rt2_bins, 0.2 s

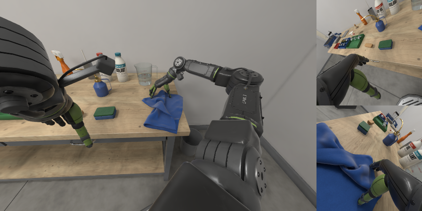R 448 -486 17, 1 0 -100, 72 69 1, 96, tips 15 -12 123, 21 106 124, 4 107 125, -12 107 122, -28 105 102. L 357 -55 165, 0 0 -100, -100 0 0, 96, tips 15 12 123, 21 -106 124, 4 -106 125, -13 -107 122, -28 -104 102. Head -47 39. Camera 80 -66 394, 53 -57 -63, -73 -68 0

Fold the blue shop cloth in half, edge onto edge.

0 126 131 126 128 128 132 0 128 128 128 128 128 128 128 128 128 128 128 128 128 128 128 128 128 128 128 128 128 0 128 128 128 128 128 128 128 128 128 128 128 128 128 128 128 128 128
